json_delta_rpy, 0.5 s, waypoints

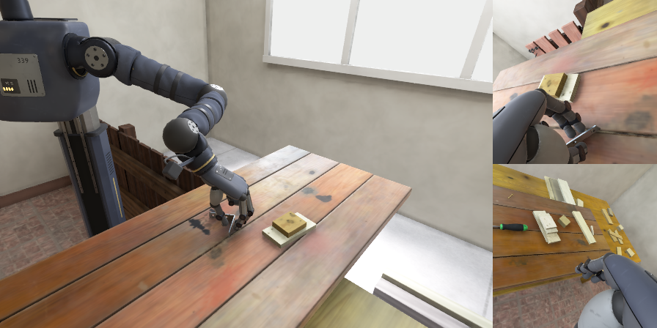R 591 20 267, 0 0 -100, 100 0 0, 96, tips 15 -12 123, 21 106 124, 4 106 125, -13 107 122, -28 104 102. L 441 596 20, 0 0 -100, -18 -98 0, 12, tips 15 -35 123, 24 -61 125, 6 -62 124, -10 -40 65, -21 -39 59. Camera 956 611 430, -89 3 -45, 3 100 2

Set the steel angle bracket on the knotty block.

{"right": {"position": {"x": -0.2, "y": 0.1, "z": -0.1}}, "left": {"position": {"x": 0.1, "y": 0.4, "z": -2.6}, "rotation": {"roll": -0.1, "pitch": 0.1, "yaw": -0.2}, "grip": 0.05, "thumb": {"thumb_x": -0.3, "thumb_y": -2.6, "thumb_z": 1.2}, "index": {"index_x": 0.1, "index_y": 5.8, "index_z": 0.6}, "middle": {"middle_x": 0.0, "middle_y": 6.0, "middle_z": 0.9}, "ring": {"ring_x": 0.1, "ring_y": -0.2, "ring_z": 1.2}, "little": {"little_x": 1.0, "little_y": 0.3, "little_z": 0.7}}}
